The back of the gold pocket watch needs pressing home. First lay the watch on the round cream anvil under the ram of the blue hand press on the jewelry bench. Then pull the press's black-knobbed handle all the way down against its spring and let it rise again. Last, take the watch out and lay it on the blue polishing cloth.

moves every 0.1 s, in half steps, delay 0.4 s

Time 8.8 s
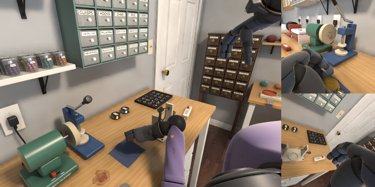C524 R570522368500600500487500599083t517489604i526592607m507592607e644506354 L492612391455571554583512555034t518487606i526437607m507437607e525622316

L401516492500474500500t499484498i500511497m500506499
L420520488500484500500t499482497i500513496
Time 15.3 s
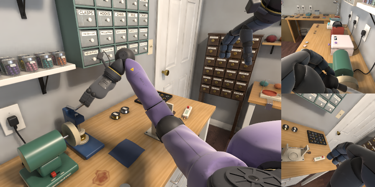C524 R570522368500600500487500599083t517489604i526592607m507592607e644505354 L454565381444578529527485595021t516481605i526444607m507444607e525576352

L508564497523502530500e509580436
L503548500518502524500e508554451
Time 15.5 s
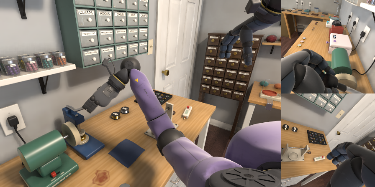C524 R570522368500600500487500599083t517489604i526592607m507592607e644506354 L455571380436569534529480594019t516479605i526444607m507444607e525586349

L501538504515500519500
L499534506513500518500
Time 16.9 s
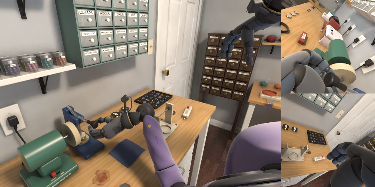C524 R571522368499600500487500599083t517489604i526592607m507592607e644506354 L457591378416523549541467585020t519480605i526444607m507444607e529617324

L487400510465500454500
L482408513466500455500e468364580
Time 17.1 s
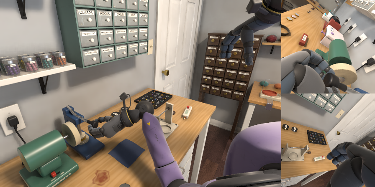C524 R571522368499600500487500599083t517489604i526592607m507592607e644506354 L457590378418532548538468587020t518479605i526444607m507444607e529616326

L482430513472500463500e486380558
L487452510481502475500e494410535
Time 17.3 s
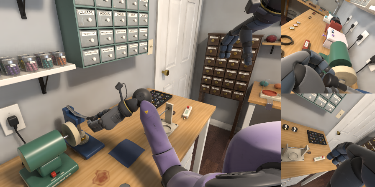C524 R570522368500600500487500599083t517489604i526592607m507592607e644506354 L457582378424548543534472590019t517479605i526444607m507444607e528610333

L494474505489502488500e498452517
Lt505474491
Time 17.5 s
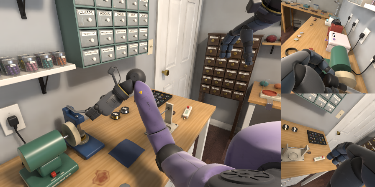C524 R570521368500600500487500599083t517489604i526592607m507592607e644506354 L456572379434566536529478593019t516479605i526444607m507444607e524597343

hold
hold
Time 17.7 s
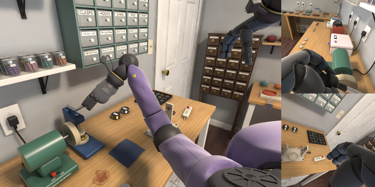C524 R570522368500600500487500599083t517489604i526592607m507592607e644506354 L454566381442576530527483595019t516479605i526444607m507444607e523583350

Lt504480494i500515494m500509497
Lt501493499i500505498m500503499
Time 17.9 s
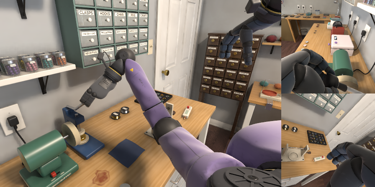C524 R570522368500600500487500599083t517489604i526592607m507592607e644506354 L454564381445579528527485595019t516479605i526444607m507444607e522578352

Lt500501500i500499500m500499500
Lt500503500i500497500m500497500
Lt500505500i500495500m500495500
Lt500515500i500483499m500486500
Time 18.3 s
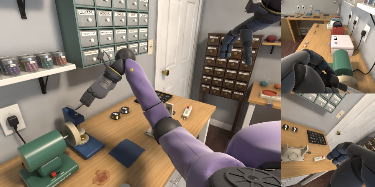C524 R570522368500600500487500599083t517489604i526592607m507592607e644506354 L454564381445579528527485595020t517480605i526444607m507444607e522578352

Lt500512500i500484499m500487499
Lt500507500i500490499
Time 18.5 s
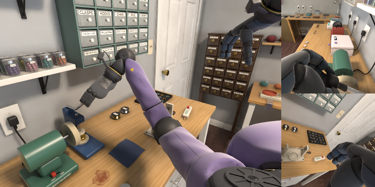C524 R570522368500600500487500599083t517489604i526592607m507592607e644506354 L454564381445579528527485595023t517481605i526442607m507442607e522578352

Lt500501500i500497500
Lt500499500
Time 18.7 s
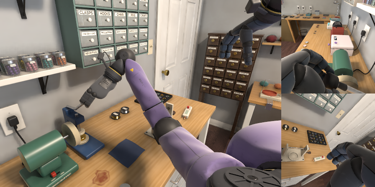C524 R570522368500600500487500599083t517489604i526592607m507592607e644506354 L454565381445579527527486595029t517484605i526439607m507439607e522578352

L503500498
L517514502497500500500
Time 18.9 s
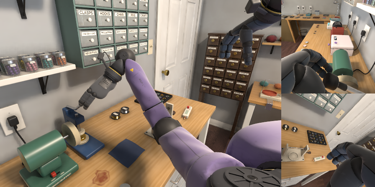C524 R570522368500600500487500599083t517489604i526592607m507592607e644506354 L454565381445579527527486595049t517493606i526428607m507428607e522578352

L528536507494502502500
L516564511488502511500
L497586512482502519500
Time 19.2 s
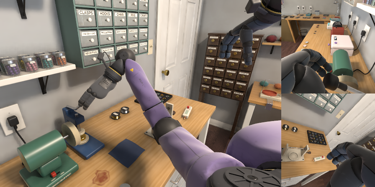C524 R570522368500600500487500599083t517489604i526592607m507592607e644506354 L454565381445579527527486595050t517493606i526427607m507427607e522578352

L488598514481504522500
L485598514483506520500
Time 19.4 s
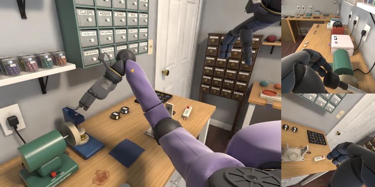C524 R570522368500600500487500599083t517489604i526592607m507592607e644506354 L455566382445579527527487595050t517493606i526427607m507427607e523579352

L488590514486508515500
L494580515493510510500
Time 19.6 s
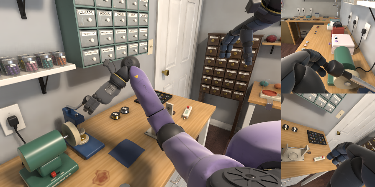C524 R570522368500600500487500599083t517489604i526592607m507592607e644506354 L457573383443578524528492596050t517493606i526427607m507427607e526584350

L499576516495510506500
L500572517497510502500
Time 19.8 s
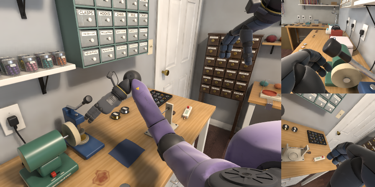C524 R570522368500600500487500599083t517489604i526592607m507592607e644506354 L455584385437575519530501595050t517492606i526427607m507427607e526592346

L502558516498510501500
L503542510
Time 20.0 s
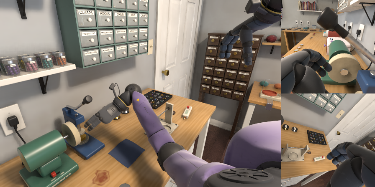C524 R570522368500600500487500599083t517489604i526592607m507592607e644506354 L453595386433572516532509594050t517492606i526427607m507427607e526597343

L504522505500504500500
hold
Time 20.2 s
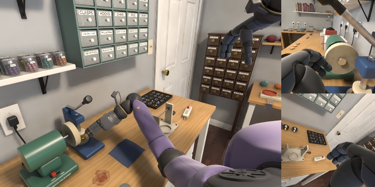C524 R570522368500600500487500599083t517489604i526592607m507592607e644506354 L453604388431571518535512593050t517492606i526427607m507427607e526601341

hold
hold
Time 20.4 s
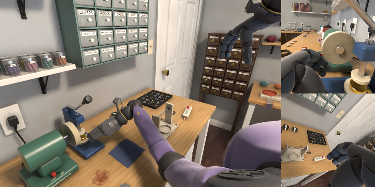C524 R570522368500600500487500599083t517489604i526592607m507592607e644506354 L453611390432570520539512591050t517492606i526427607m507427607e526602339

L480502500502500499500
L456508505
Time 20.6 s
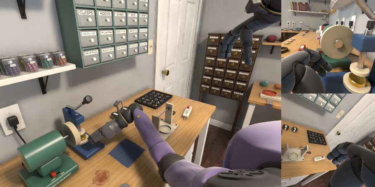C524 R570522368500600500487500599083t517489604i526592607m507592607e644506354 L453614391432570520540513591050t517492606i526427607m507427607e526603339

L450508507
L456504508
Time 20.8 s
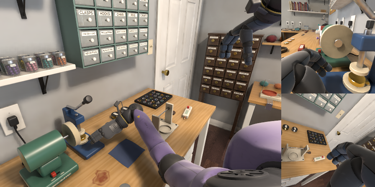C524 R570522368500600500487500599083t517489604i526592607m507592607e644506354 L453614391432570521540513591050t517492606i526427607m507427607e527603339

L459500509
L460498510
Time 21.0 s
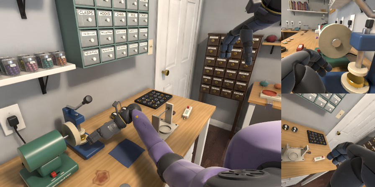C524 R570522368500600500487500599083t517489604i526592607m507592607e644506354 L450615392432571521540512591050t517492606i526427607m507427607e525603339

L463500511
L468498507
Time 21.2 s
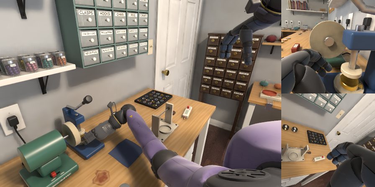C524 R570522368500600500487500599083t517489604i526592607m507592607e644506354 L444616393432571521540512591050t517492606i526427607m507427607e521600340

L482496503
hold
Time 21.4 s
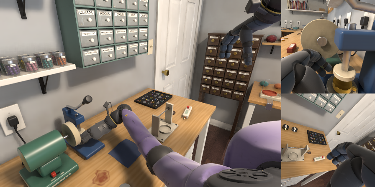C524 R570522368500600500487500599083t517489604i526592607m507592607e644506354 L439617394432571521540512591050t517492606i526427607m507427607e517597341

hold
hold
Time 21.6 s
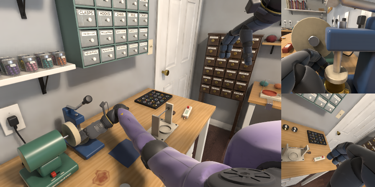C524 R570522368500600500487500599083t517489604i526592607m507592607e644506354 L435617396432571521540512591050t517492606i526427607m507427607e513592343

hold
hold
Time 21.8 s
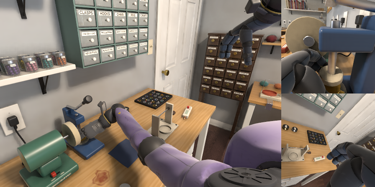C524 R570522368500600500487500599083t517489604i526592607m507592607e644506354 L433617396432571521540512591050t517493606i526427607m507427607e510589344

L504496495
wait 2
Lt500499500
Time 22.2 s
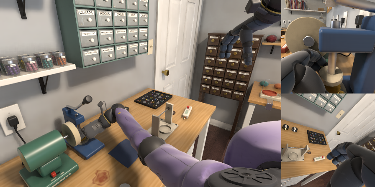C524 R570522368500600500487500599083t517489604i526592607m507592607e644506354 L433617396432571521541512591050t517493606i526427607m507427607e510589344

hold
hold
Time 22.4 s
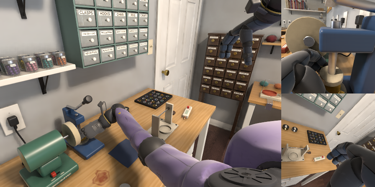C524 R570522368500600500487500599083t517489604i526592607m507592607e644506354 L433617396432571521541512591050t517493606i526427607m507427607e511590343

Lt500488500i500512500m500512500
hold
Lt500496500i500505500m500505500
Lt500495499i500502499m500500499
Lt500487498i500507498m500502499
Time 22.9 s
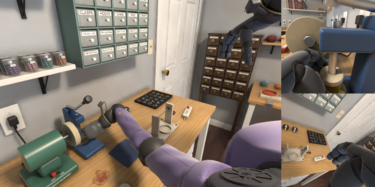C524 R570522368500600500487500599083t517489604i526592607m507592607e644506354 L433617396432571521541512591049t517492606i526427607m507427607e511590343

Lt501480496i500512496m500506498
L511494494
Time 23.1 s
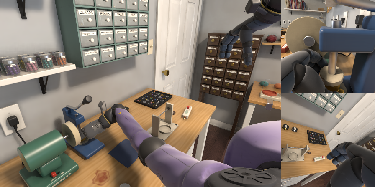C524 R570522368500600500487500599083t517489604i526592607m507592607e644506354 L433617396432571521541512591036t517487606i526435607m507435607e511590343

L524490489t501480496i500515496m500509498
L538488487
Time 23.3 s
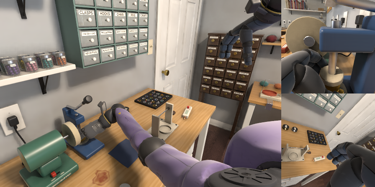C524 R570522368500600500487500599083t517489604i526592607m507592607e644506354 L433617396432571521541512591036t517486606i526434607m507434607e511590343

L545490483t499480495
L550490483
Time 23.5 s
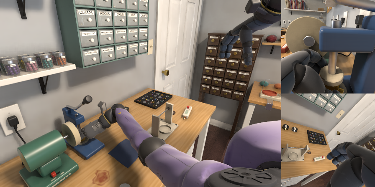C524 R570522368500600500487500599083t517489604i526592607m507592607e644506354 L434617396432571521541512591034t518484605i526434606m507434606e511590343

L554488482
L554486482
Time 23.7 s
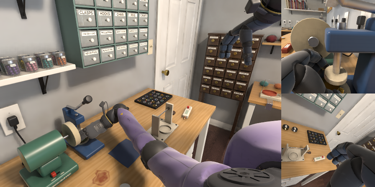C524 R570522368500600500487500599083t517489604i526592607m507592607e644506354 L437617395432571521541512591034t519484606i526435606m507435606e513593343

L545486483
L530490487
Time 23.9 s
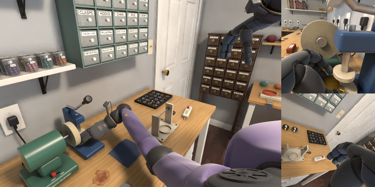C524 R570522368500600500487500599083t517489604i526592607m507592607e644506354 L442616393433571521541512591034t519484606i526435606m507435606e517597341

L515494494
hold
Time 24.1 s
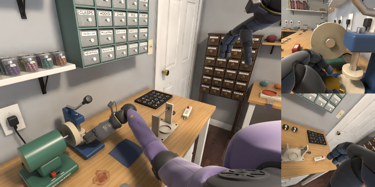C524 R570522368500600500487500599083t517489604i526592607m507592607e644506354 L447615392432571521541511591033t519484606i526435606m507435606e521601340

hold
Lt497480495m500507498
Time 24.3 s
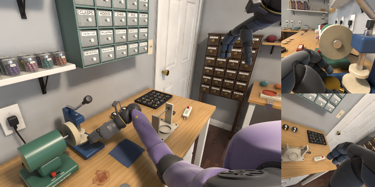C524 R570522368500600500487500599083t517489604i526592607m507592607e644506354 L451614391432571521541511591033t519484605i526435606m507435606e525604338

hold
hold
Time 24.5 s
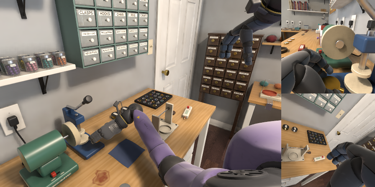C524 R570522368500600500487500599083t517489604i526592607m507592607e644506354 L453614390432571521541512591033t519484605i526435606m507435606e526604338

L500496500
hold
hold
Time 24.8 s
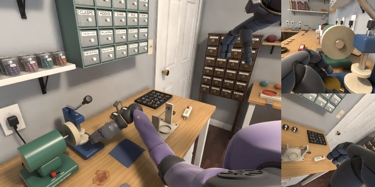C524 R570522368500600500487500599083t517489604i526592607m507592607e644506354 L453614390432571521540512591033t519484605i526435606m507435606e526604338

hold
L524492485e506514488
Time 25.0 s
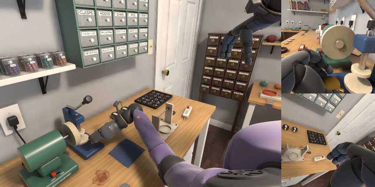C524 R570522368500600500487500599083t517489604i526592607m507592607e644506354 L453614390432571521540512591034t518484605i526435606m507435606e526604338

L549492475500504500500e509534473
L576502475500512500500e511550454
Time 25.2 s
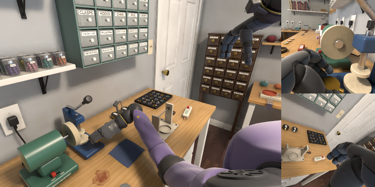C524 R570522368500600500487500599083t517489604i526592607m507592607e644506354 L452614390432571521540512591034t518484605i526435606m507435606e526604338

L591514478500518500500e513554445
L595520483498526501500e517552440
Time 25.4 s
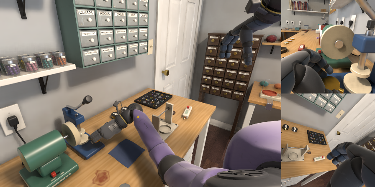C524 R570522368500600500487500599083t517489604i526592607m507592607e644506354 L453613390432571521540512591034t518484605i526435606m507435606e526604338

L589522485498532501500e514546436
L575518486499532498500e512538443
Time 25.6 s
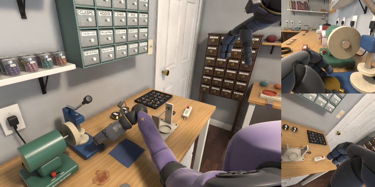C524 R570522368500600500487500599083t517489604i526592607m507592607e644506354 L459613387433571523543512590034t518484605i526435606m507435606e528608335

L556514488499528498500
L534516492500518500500
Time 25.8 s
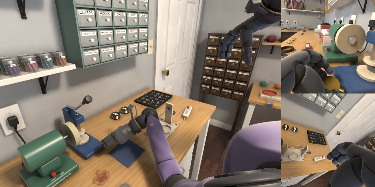C524 R570522368500600500487500599083t517489604i526592607m507592607e644506354 L470615385435571528550512586034t518484605i526435606m507435606e529614328

L516520495500508500500
L506522498
